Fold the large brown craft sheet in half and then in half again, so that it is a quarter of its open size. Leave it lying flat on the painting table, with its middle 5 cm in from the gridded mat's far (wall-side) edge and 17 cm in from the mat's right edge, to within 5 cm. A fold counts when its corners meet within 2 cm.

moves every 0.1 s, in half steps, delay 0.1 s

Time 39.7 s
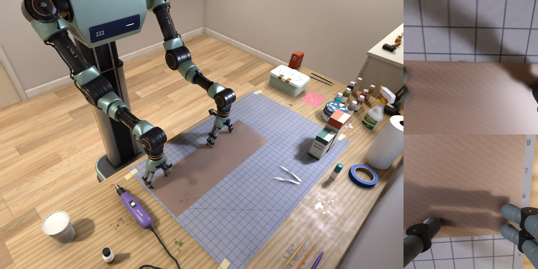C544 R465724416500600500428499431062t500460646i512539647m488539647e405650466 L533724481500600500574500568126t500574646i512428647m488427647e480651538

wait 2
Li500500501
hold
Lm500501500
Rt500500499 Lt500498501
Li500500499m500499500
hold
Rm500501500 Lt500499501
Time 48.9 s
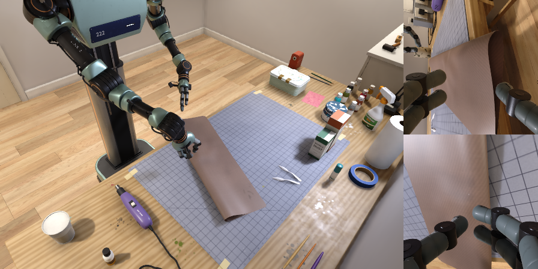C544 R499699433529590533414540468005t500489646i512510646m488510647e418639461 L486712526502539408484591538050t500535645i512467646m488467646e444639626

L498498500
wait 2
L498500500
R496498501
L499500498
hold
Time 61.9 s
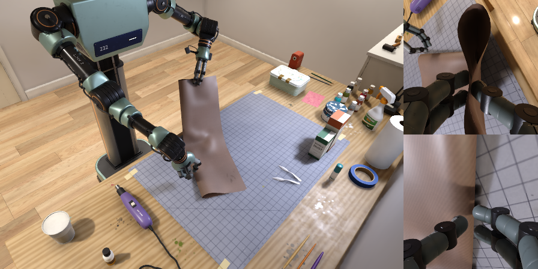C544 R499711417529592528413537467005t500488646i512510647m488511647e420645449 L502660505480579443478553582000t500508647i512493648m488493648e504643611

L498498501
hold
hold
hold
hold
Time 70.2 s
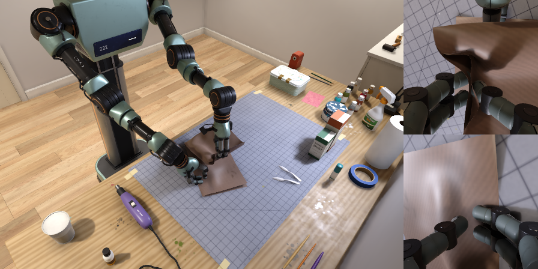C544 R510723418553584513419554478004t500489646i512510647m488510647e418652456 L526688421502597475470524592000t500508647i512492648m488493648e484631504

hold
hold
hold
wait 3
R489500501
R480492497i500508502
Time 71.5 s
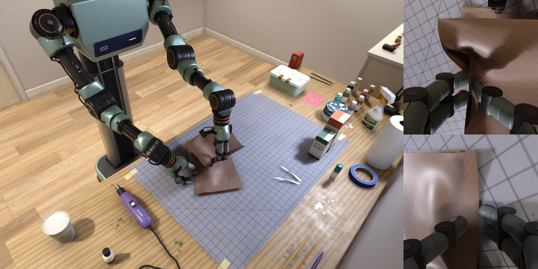C544 R496717414553584513419554478012t500488646i512516648m488519649e408661459 L525692419503596473471527592000t500508647i512492648m488493648e484631504

R458464488 L499554489483500494500
R475460494 L504550493483500494500
R486454499 L503544495484500496500
R494460501 L501532496486500497500
R496470501 L500522500489500495500
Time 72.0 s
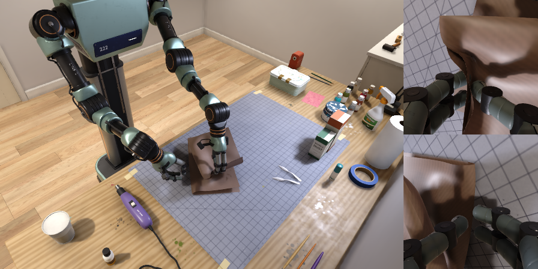C544 R488707411553584513419554478005t500488646i512510647m488511647e400665459 L526706415507591460472540587000t500508647i512492648m488493648e483636507

R498484501 L498508500
L498502501
hold
hold
hold
hold
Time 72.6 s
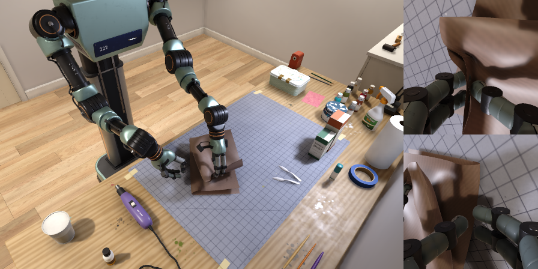C544 R488705411552584514419554478005t500488646i512510647m488511647e400665459 L526708414509590457473544586000t500508647i512492649m488493648e482639508

R501498502 L497496505
hold
R501496502 L497496505
hold
hold
hold
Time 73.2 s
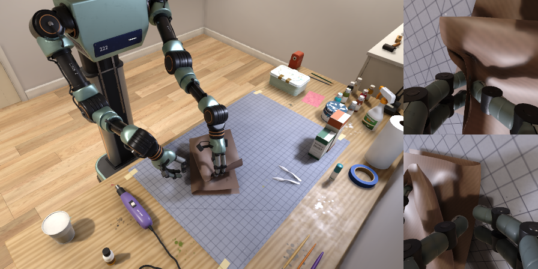C544 R488705411552584514419554478005t500488646i512510647m488511647e401665459 L526708415509590457473544586000t500508647i512492649m488493648e481640508

hold
hold
Lt500500499i500501499m500500499
Lt500515500i500485500m500485500
Lt500527499i500477499m500476499
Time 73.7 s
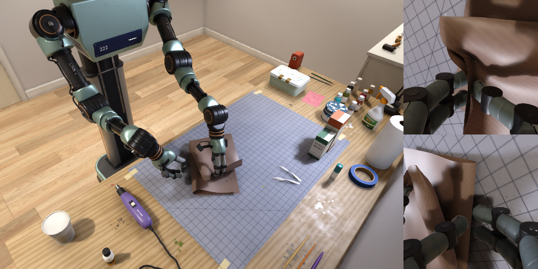C544 R488704411552584514419554478005t500488646i512510647m488511647e401665459 L525708415509590457473544586000t500508647i512492648m488492648e481640508

Lt500528499i500472498m500475499
Lm500479499
Lt500509499i500488499
hold
hold
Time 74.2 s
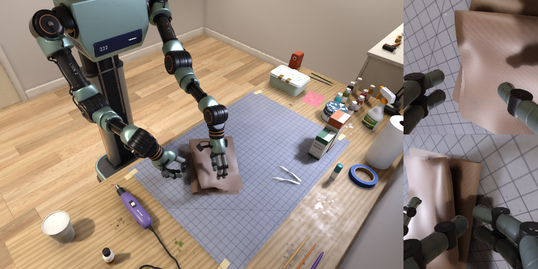C544 R488705411552584514419554478005t500488646i512510647m488511647e401665459 L526708415509590457473544586056t500538646i512464647m488465647e481640508

hold
hold
hold
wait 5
L499490506
L498484508
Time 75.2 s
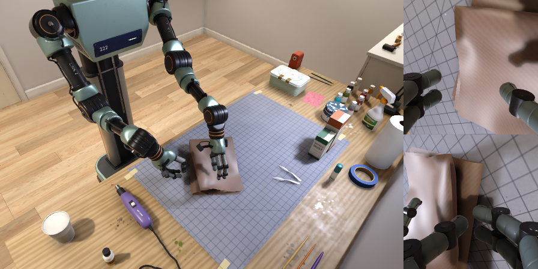C544 R488705411552584514419554478005t500488646i512510647m488511647e401665459 L526708415509590457473544586059t500539646i512462647m488462647e481640508

L496480507
L496480507
L496480507
L496482507
L499484506
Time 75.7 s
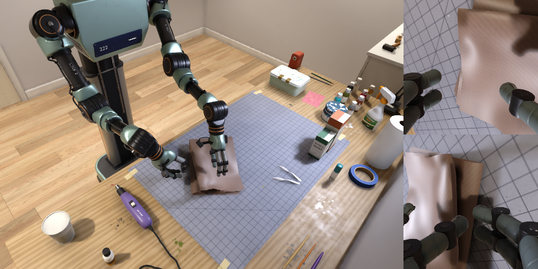C544 R488705411552584514419554478005t500488646i512510647m488511647e401665459 L525703416509590457473544586059t500539646i512462647m488462647e479643510

hold
hold
hold
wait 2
L498496508505494503500t500507500i500493500m500494500
L497494512512488509500t500515500i500485500m500485500
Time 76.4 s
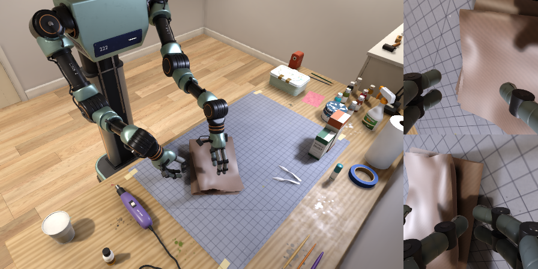C544 R488705411552584514419554478005t500488646i512510647m488511647e401665459 L525702416508590457472543586060t500539646i512462647m488462647e479644510

L497494514514484510500t500522500i500478500m500478500
L499492514514484510500t500526500i500474500m500477500
L497494520514484510500i500478500m500479500
L498492524515484508500t500511500m500486499
L498494526513484507500t500508499i500495499
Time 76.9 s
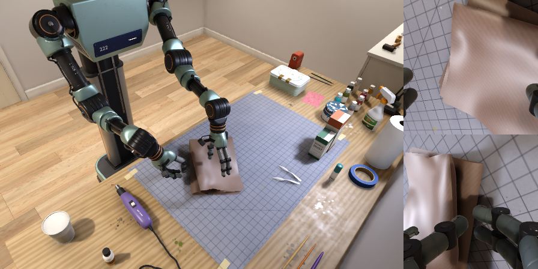C544 R488705411552584514419554478005t500488646i512510647m488511647e401665459 L525702420506595470457529585120t500569646i512430647m488433647e482638507

L495492528513484507500
L497490536515478508500t500502500
L495490544516472510500m500499500
L496492550514468510500
L493494552513468507500
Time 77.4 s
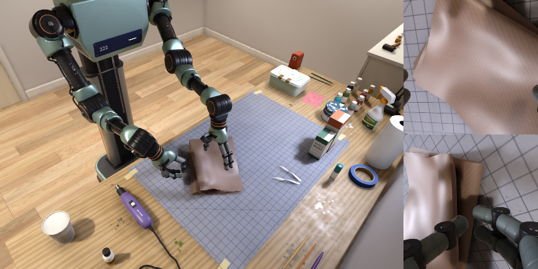C544 R488705411552584514419554478005t500488646i512510647m488511647e401665459 L524700429503599483438515577126t500573646i512428646m488428646e482638507

L494494550513468507500
L494494548511468507500
L496498550509468506500
L496500550507468506500
L496500550507468504500
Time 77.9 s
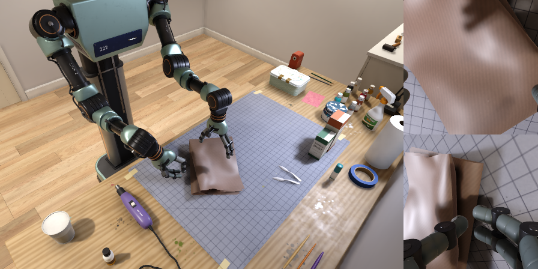C544 R488705411552584514419554478005t500488646i512510647m488511647e401665459 L523699442500600493418504556126t500573646i512428646m488428646e479646512

L496500550505468503500
L496502550505468503500
L496504550505468503500
L496504549505468503500
L496506550503466503500
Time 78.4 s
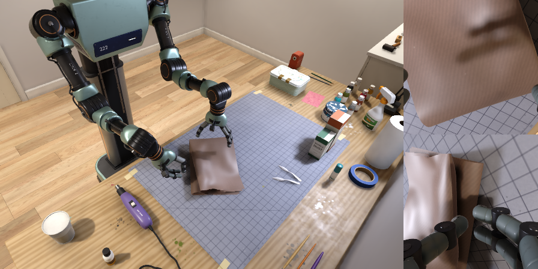C544 R488705411552584514419554478005t500488646i512510647m488511647e401665459 L522700455498600497405499530126t500573646i512428646m488428646e475654518

L496508550503466503500
L495508546503468503500
L497506536503468505500
L498508526503470505500
L498528516502482500500
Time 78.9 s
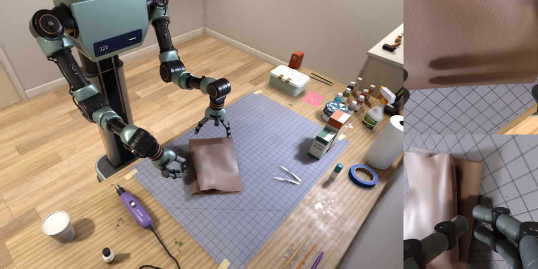C544 R488704411552584514419554478005t500488646i512510647m488511647e401665459 L522703466496600499400496500126t500573646i512428646m488428646e473661525

L499548506501494496500
L498554501501498494500
L498550501
L498546501499502496500
L498540501
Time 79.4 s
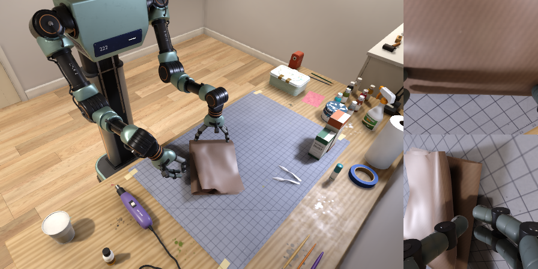C544 R488704411552584513419554478005t500488646i512510647m488511647e401665459 L522715467498600500400498494126t500573646i512428646m488428646e472663528

L498532501499500498500
L500526502500500498500
L498522501500500498500i500500501
L498520501t500499500
Lm500502501
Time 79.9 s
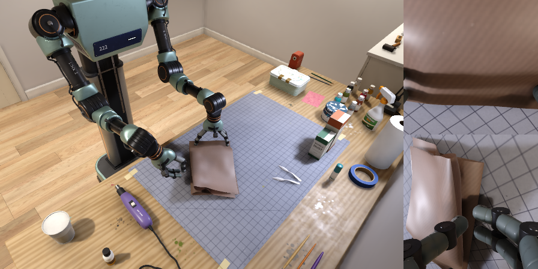C544 R488704411553584513419554478005t500488646i512510647m488511647e401665459 L522721467501600500400501494126t500574645i512426646m488426646e471664529

Lt500498500i500503501
Lm500504502
Li500504501
Lt500497501
Lm500504501
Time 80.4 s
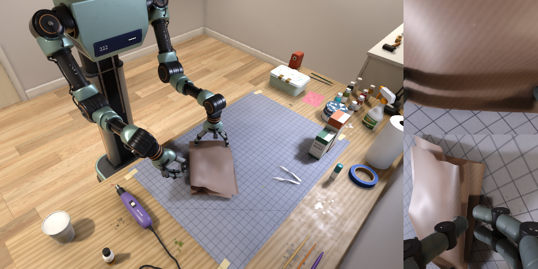C544 R488704411552584513419554478005t500488646i512510647m488511647e401665459 L522722467500600500400500494126t500575644i512427646m488427646e471664529

L498506501i500504501
L498508501t500496502m500504501
L498508501m500504502
hold
L498508501t500496502m500504502
hold
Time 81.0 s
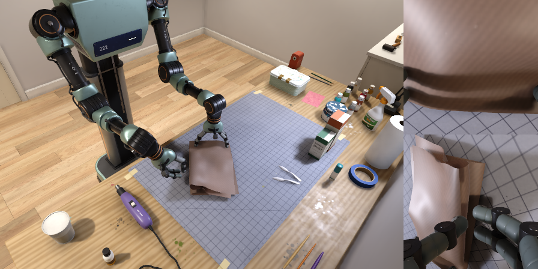C544 R488704411552584513419554478005t500488646i512510647m488511647e401665459 L522723467500600500400500494126t500574645i512428646m488428647e471664529

L498510500t500495502
Li500503502
hold
L498508501t500495502
Lm500502500
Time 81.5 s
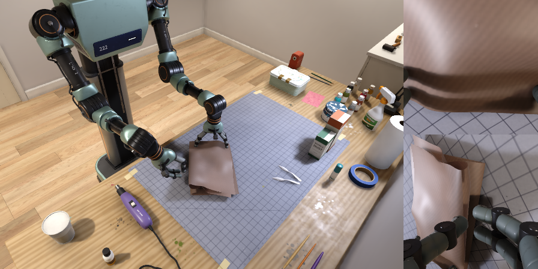C544 R488704411552584513419554478005t500488646i512510647m488511647e401665459 L522723467500600500400500495126t500574645i512429647m488429647e472664529

hold
Lt500495502i500502500
Lm500501500
Li500501500
L498506501i500501500m500500501
Lm500499500
hold
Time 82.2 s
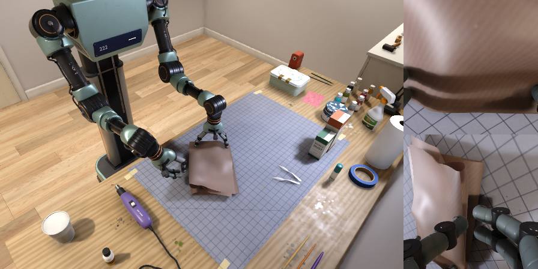C544 R488704411552584513419554478005t500488646i512510647m488511647e401665459 L522724467500600500400500495126t500573646i512429647m488429647e472664529

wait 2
Lt500496501
Li500501501m500499500
R504500501499502504500
R517502504495508513500
R532502506491514520500 Lt500497501
R538500505488516524500
R538502505487518528500
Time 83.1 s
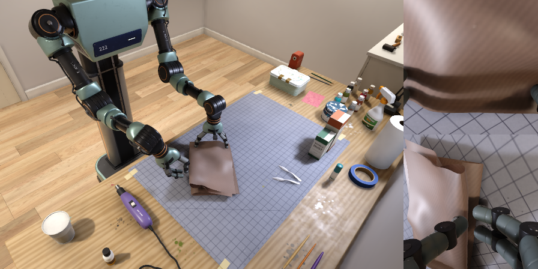C544 R491705411546588508414547481005t500488646i512510647m488511647e406663461 L522724467500600500400500495126t500572646i512428647m488428647e471664529

R536502505487518528500 Lm500500499
R536500505487518526500 Lt500498501i500501500
R536502505487518526500
R532508506488516524500
R520526503 Li500501500m500500501
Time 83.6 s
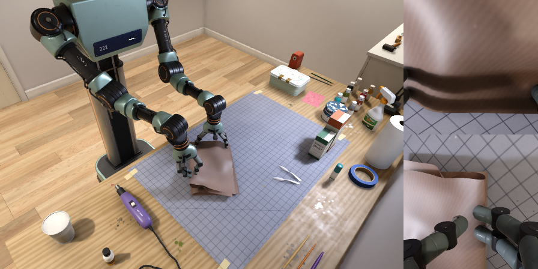C544 R500706412524597493403523492005t500488646i512510647m488511647e422651463 L522724467500600500400500495126t500573646i512428647m488428646e471664529

R510544502
R502554499
R504550499500500500500
R504548501 Lm500501500
R503544503
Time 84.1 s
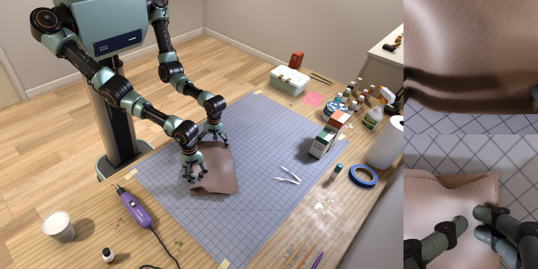C544 R504717412517598489402517495005t500488646i512510647m488510646e427644459 L522724467500600500400500495126t500573646i512428646m488427647e471664529

R501528502
R497512503
hold
hold
Rm500502502 Li500501501
